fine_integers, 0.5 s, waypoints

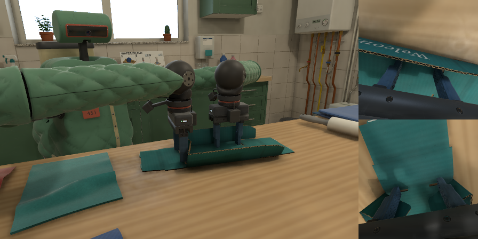R 623 4 19, 0 0 -100, -85 53 0, 70. L 678 158 15, 0 0 -100, 52 85 0, 60. Base. Camera 1061 -416 295, -69 66 -29, 70 72 -3
62342,370,1892,15269,-27437,-41,6986,67772,15844,1461,-8542,-30215,11,5953,0,0,0

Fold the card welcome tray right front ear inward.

64808,4382,2194,15255,-27446,75,5971,67962,15850,-2,-8484,-30262,88,5995,-1,-7,-6
